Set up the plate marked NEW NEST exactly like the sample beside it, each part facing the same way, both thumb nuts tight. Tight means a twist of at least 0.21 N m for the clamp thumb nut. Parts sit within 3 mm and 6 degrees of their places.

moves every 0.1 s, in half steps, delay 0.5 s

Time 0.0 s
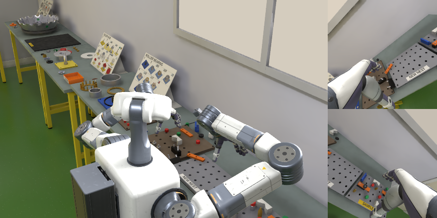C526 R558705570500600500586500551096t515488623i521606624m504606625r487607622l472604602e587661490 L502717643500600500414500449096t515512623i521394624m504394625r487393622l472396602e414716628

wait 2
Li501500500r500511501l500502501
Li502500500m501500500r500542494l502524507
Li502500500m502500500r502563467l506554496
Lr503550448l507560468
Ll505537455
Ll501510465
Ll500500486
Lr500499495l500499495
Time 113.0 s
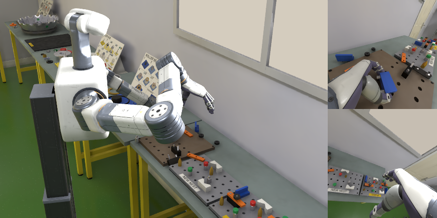C526 R528666588500600500599500517096t515488623i521606624m504606625r487607622l472604602e499633501 L505772718502570429400500497061t515493624i523417625m506417625r490458556l478458551e416692739

L500502502
hold
hold
hold
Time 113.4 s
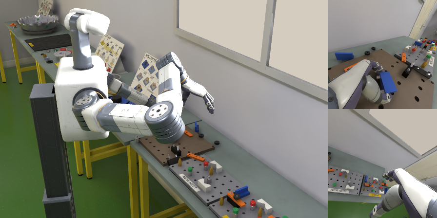C526 R528666588500600500599500517096t515488623i521606624m504606625r487607622l472604602e499633501 L505774718502570428400500497061t515493624i523417625m506417625r490458556l478458551e415694738

Lt501486500i500506500m499506500r500499500
L500498498500502500500t500495500i500502500m500502500r500499500
Lt500501500i500499500m500499500r500501500
Lt500503500i500497500m500497500r500501500
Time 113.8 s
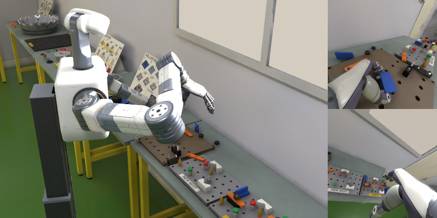C526 R528666588500600500599500517096t515488623i521606624m504606625r487607622l472604602e499633501 L504774718502570429400500497061t515493624i523417625m506417625r490458556l478458551e415695737

Lt500505500i500495500m500495500
Lt500506500i500492500m500493500r500501504l500502504
Lt500502500i500494500l500501503
Li500497500r500501507l501502506
L500496500504500500500l501500503
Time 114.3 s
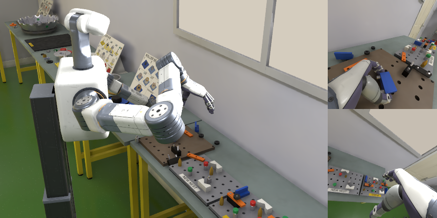C526 R528666588500600500599500517096t515488623i521606624m504606625r487607622l472604602e499633501 L504774718502570429400500497065t515495624i524415625m506415625r490458556l478458551e415695737

L500488500510500500500r500500504l500500503
L500484498526500501500r500500502l500500502
L500482494544500501500r500500502
L498484492550500501500
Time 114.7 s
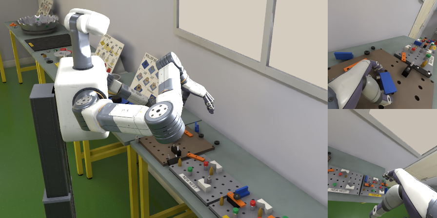C526 R528666588500600500599500517096t515488623i521606624m504606625r487607622l472604602e499633501 L504774718502570429400500497076t515499624i524408625m506408625r490459561l478460555e415695737

L500486494540500501500l501500501
L500492496528500501500
L500496498524500500500l500501501
L500496498522502500500
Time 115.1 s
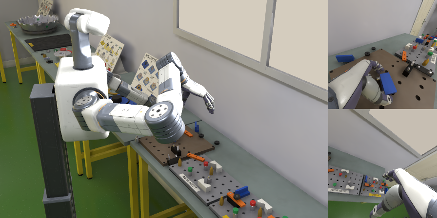C526 R528666588500600500599500517096t515488623i521606624m504606625r487607622l472604602e499633501 L504772718501580440400500497076t515499624i524408625m506408625r490460565l478460558e413688741

L500494496522502500500
L498494496520500500500
L498496494522500500500
L498496494524500500500
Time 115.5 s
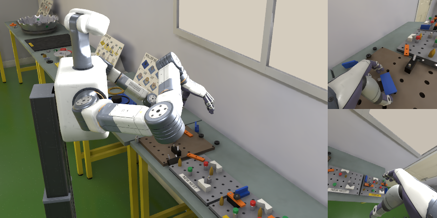C526 R528666588500600500599500517096t515488623i521606624m504606625r487607622l472604602e499633501 L504771718501592460400500497076t515499624i524408625m506408625r490460566l479461559e414679745

L502494496528500501500
L502494496530500501500
L502494496532500499500
L500494496534500499500e488528492
